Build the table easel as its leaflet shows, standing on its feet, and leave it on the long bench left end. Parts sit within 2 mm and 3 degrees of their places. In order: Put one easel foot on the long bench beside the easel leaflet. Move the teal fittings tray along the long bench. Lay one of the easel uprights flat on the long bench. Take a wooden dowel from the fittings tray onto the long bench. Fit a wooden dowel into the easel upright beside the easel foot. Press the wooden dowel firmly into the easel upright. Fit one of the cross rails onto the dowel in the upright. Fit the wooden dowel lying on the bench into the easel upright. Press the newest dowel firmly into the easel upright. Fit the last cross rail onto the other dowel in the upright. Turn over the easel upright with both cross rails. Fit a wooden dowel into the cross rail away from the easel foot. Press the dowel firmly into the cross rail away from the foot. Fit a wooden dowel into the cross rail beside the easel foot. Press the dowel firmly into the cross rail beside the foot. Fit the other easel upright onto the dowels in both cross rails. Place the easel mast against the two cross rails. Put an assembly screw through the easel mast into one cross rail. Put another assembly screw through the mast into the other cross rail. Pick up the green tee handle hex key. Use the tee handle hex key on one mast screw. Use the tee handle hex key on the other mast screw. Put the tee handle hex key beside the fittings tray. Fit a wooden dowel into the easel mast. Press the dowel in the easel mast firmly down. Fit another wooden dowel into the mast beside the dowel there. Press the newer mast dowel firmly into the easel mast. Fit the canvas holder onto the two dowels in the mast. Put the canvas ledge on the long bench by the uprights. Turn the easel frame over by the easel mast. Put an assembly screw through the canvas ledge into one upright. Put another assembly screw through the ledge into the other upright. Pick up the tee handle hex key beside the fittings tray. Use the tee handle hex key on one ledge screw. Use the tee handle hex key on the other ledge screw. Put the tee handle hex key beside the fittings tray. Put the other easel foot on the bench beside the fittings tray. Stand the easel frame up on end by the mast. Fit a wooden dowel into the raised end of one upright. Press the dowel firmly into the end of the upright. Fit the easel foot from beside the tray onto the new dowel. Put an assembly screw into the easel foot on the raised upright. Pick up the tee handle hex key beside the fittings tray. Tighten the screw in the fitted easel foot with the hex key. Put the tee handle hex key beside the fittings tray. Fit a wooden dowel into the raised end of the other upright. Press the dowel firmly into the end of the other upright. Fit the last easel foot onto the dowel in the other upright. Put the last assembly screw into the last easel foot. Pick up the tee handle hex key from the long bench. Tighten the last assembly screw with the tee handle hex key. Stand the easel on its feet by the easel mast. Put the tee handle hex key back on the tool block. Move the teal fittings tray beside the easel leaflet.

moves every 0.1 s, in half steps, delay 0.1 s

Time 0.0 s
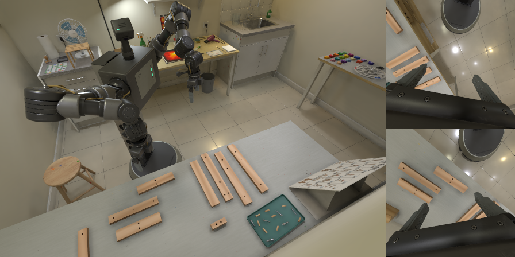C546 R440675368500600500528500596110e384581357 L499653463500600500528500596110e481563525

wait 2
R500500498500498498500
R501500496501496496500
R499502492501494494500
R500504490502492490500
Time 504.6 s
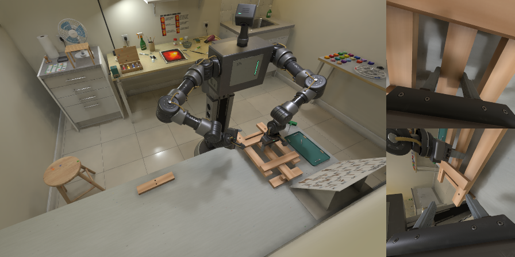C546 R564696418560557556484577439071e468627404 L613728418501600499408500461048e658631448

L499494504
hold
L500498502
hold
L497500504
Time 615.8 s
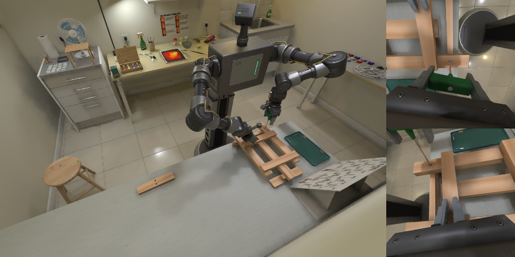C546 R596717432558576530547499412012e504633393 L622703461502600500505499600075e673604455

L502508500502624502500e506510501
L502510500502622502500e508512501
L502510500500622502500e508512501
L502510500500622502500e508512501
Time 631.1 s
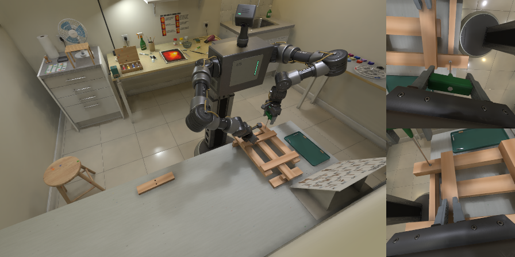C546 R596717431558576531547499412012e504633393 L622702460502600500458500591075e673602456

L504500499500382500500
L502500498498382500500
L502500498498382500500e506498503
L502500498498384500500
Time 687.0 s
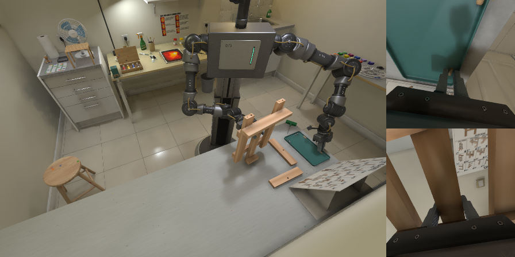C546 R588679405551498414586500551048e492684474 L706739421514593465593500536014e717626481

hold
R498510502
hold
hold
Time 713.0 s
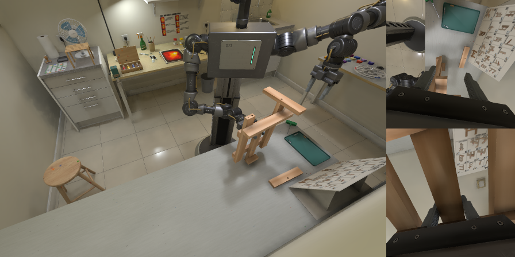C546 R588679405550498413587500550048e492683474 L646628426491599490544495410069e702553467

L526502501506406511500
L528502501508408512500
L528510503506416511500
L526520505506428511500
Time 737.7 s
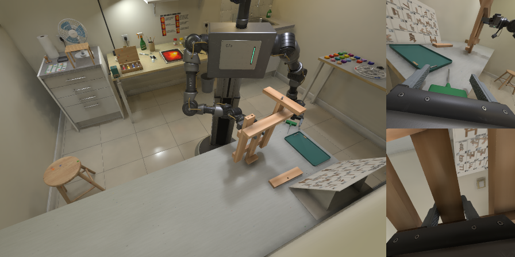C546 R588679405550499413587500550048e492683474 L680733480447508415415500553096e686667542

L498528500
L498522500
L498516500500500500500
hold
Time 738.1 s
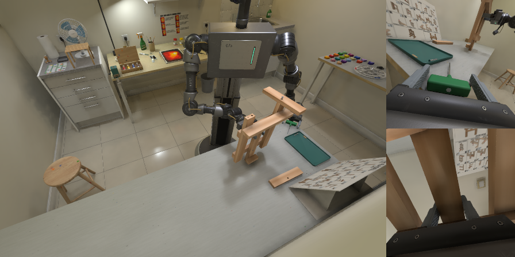C546 R588679405550499413587500550048e492683474 L680739480447508415415500553096e680672540

hold
hold
L500500500500500500460
L500500500500500500460
L500500500500500500460
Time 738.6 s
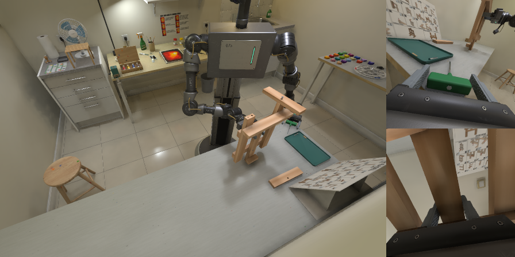C546 R588679405550499413587500550048e492683474 L680739480447508415415500553096e680672540

L500500500500500500460
L500500500500500500460
L500500500500500500490
L500500498500500500490
L500500498500500500490
hold
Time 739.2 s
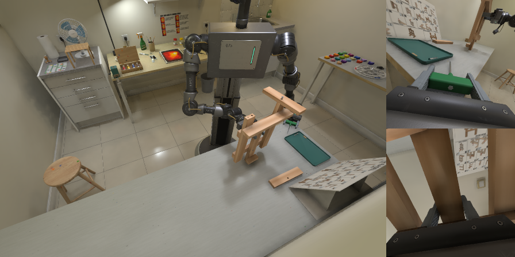C546 R588679405550499413587500550048e492683474 L680739480447508415415500553075e680672540

hold
L500500500
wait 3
Le491510492
Le484516489
L500494498
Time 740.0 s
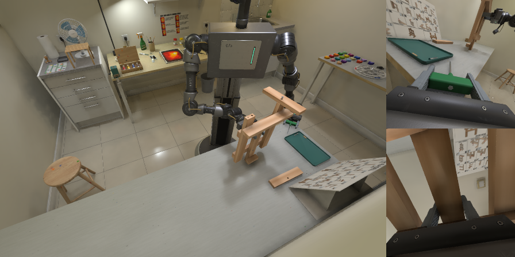C546 R588679405550499413587500550048e492684474 L680739481447508415415500553075e679674539

L501482496
L501462496e550458517
L500442498e578432518
L497426493505504507500
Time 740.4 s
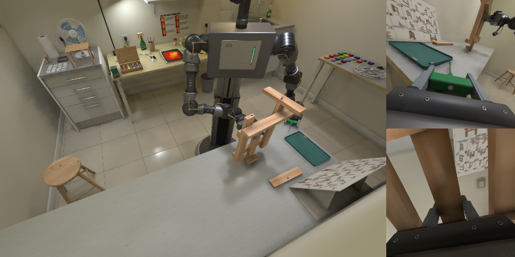C546 R588679405550499413587500550048e492684474 L680733480447508415415500553075e687667541

L491418484509510516500
L477408469519516530500
L463400455527524541500
L457392446538530549500
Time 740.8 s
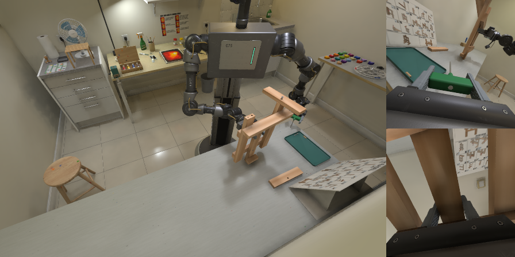C546 R588679405550499413587500550048e492684474 L677718476440508420420484558075e703652536

L456390439543534552500
L456390437548534551500
L456390437550536548500
L456390439555536544500
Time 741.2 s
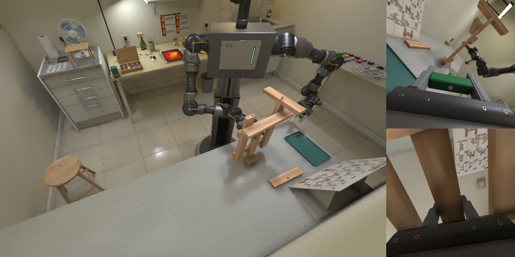C546 R588679405550499413587500550048e492684474 L669697464423505437446442561075e719630518

L456388441558536541500
L456386439560538537500
L456386437561538533500
L456390437562538529500
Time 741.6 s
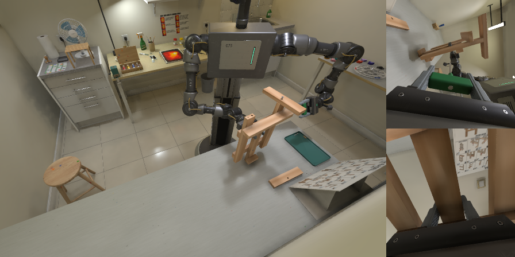C546 R588679405550499413587500550048e492684474 L659672451407502463483408536075e724605498

L458392442563538525500
L460392442566538520500
L462392442565538514500
L467406447557534510500
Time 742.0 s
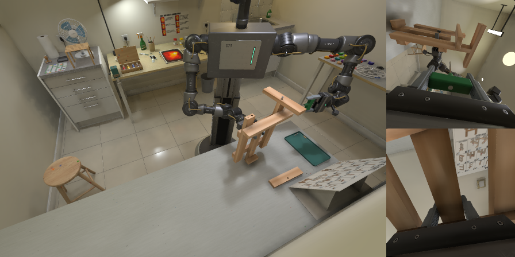C546 R588679405550499413587500550048e492684474 L651651439401499488502400494075e723595492

L475426459546526506500
L481442468536520502500
L483446469532518502500
L483448469533518500500
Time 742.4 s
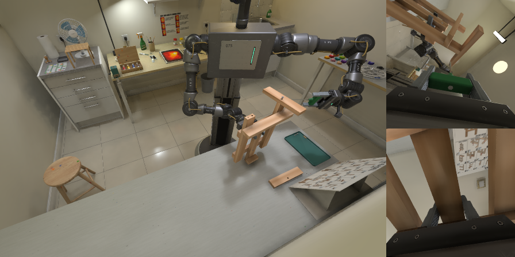C546 R588679405550499413587500550048e492684474 L647638432400497504501406466075e724602493

L485450473531518499500
L484450475529518497500
L484454475527518497500
L482452474529518497500
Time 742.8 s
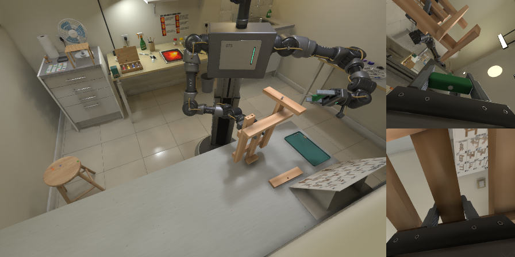C546 R588679405550499413587500550048e492684474 L644629427401496514496414450075e722614491

L481448470531518495500
L479442470534520494500
L479440468534522492500
L475438467537518486500
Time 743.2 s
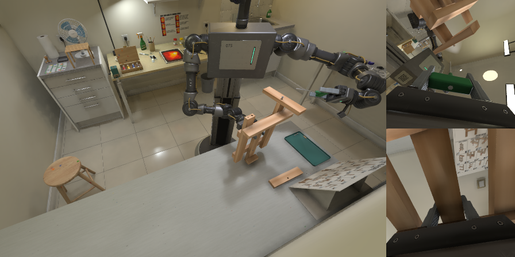C546 R588679405550499413587500550048e492684474 L641619422404494526486427433075e718618478

L469434466542512479500
L472446475536506480500
L484470489520502489500
hold
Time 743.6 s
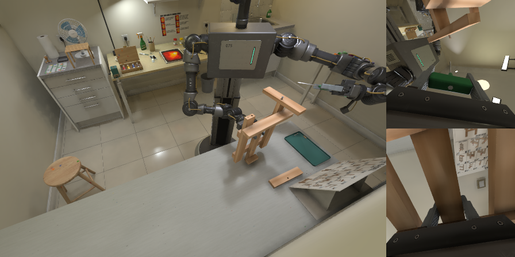C546 R588679405550499413587500550048e492684474 L635607416405498533473449418075e712614463

L500500500
L500500498
hold
hold
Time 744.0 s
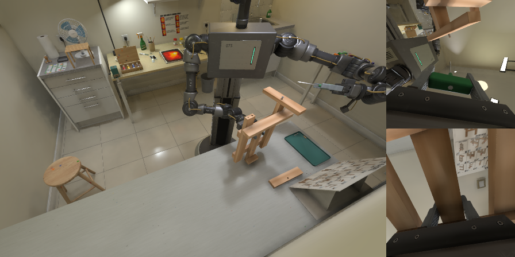C546 R588679405550499413587500550048e492684474 L635607416405498532473449418075e712615463

hold
L486494498513488486500
L470488495526474470500
L462486495531464461500
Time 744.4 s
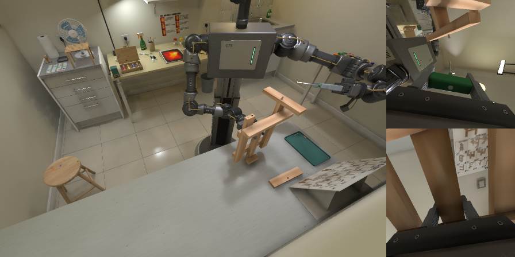C546 R588679405550499413587500550048e492684474 L634607416404502528474456414075e712616463

L462486497529460461500
L464490498530458459500
L468492498530458459500
L470492499530458459500
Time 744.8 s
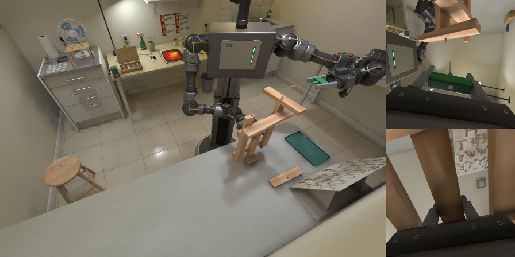C546 R588679405550498413587500550048e492684474 L626604415404526504490481402075e714617467

L471492501528458458500e491452470
L471492503528458458500e485434457
L471492503530460459500e481412448
L471492503530460459500e468398441
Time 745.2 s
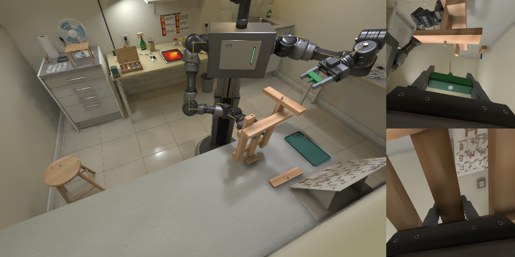C546 R588679405550498413587500550048e492684474 L619603416419556485520501402075e711603459

L473490503530460459500e456386439
L473490503528460458500e447376444
L475490506527460460500e442362461
L476488508527460460500e435350478
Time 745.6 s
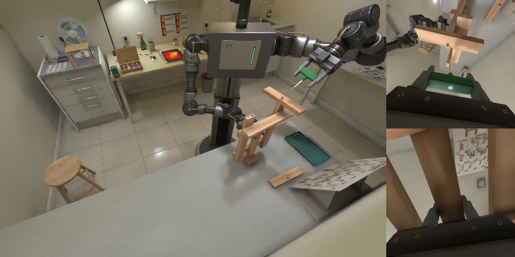C546 R588679405550498413587500550048e492684474 L615602416440577479544510411075e705586450

L476484512530460459500e422340492
L478484512530460459500e407344500
L478484510528458458500e395354506
L478484510528460458500e384368510
